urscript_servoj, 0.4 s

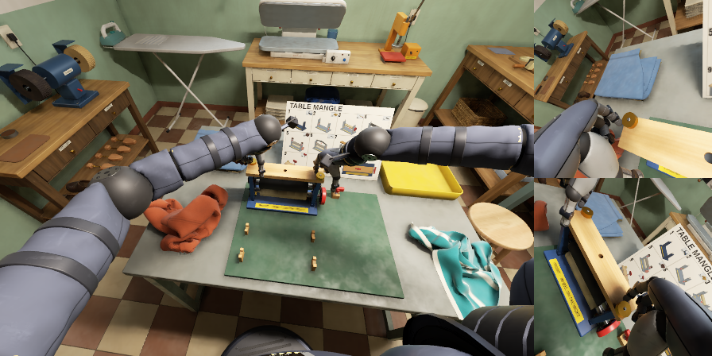R joints 100 63 -119 113 -120 46 -129, 518 -268 207, -9 -2 -100, 97 23 -9, 49, tips 15 4 124, 16 93 125, 6 44 74, -10 40 66, -21 40 59. L joints 74 -2 -84 66 41 -92 94, 610 -56 206, -7 -4 -100, -88 -46 8, 47, tips 15 -4 125, 14 -90 126, 6 -43 74, -10 -40 66, -21 -39 60. Torso joints 801. Base. Camera 124 -11 709, 65 -12 -75, -18 -98 0
servoj([1.7375, 1.0988, -2.0762, 1.9693, -2.0921, 0.8023, -2.2579]) # right
rq_move(124) # right
set_thumb([0.015, 0.004, 0.124]) # right
set_index([0.016, 0.093, 0.125]) # right
set_middle([0.006, 0.044, 0.074]) # right
set_ring([-0.010, 0.040, 0.066]) # right
set_little([-0.021, 0.040, 0.059]) # right
servoj([1.2993, -0.0364, -1.4575, 1.1477, 0.7138, -1.6102, 1.6407]) # left
rq_move(129) # left
set_thumb([0.015, -0.004, 0.125]) # left
set_index([0.014, -0.090, 0.126]) # left
set_middle([0.006, -0.043, 0.074]) # left
set_ring([-0.010, -0.040, 0.066]) # left
set_little([-0.021, -0.039, 0.060]) # left
set_torso([0.801])
set_base([0.000, 0.000, 0.0000])

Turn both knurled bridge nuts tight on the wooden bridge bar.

servoj([1.7339, 1.0735, -2.0933, 1.9463, -2.2093, 0.7322, -2.1646]) # right
rq_move(131) # right
set_index([0.014, 0.088, 0.125]) # right
servoj([1.3241, -0.0912, -1.4654, 1.0185, 0.7360, -1.5546, 1.5919]) # left
set_thumb([0.015, -0.004, 0.124]) # left
set_index([0.015, -0.090, 0.125]) # left
set_base([0.000, 0.000, -0.0007])
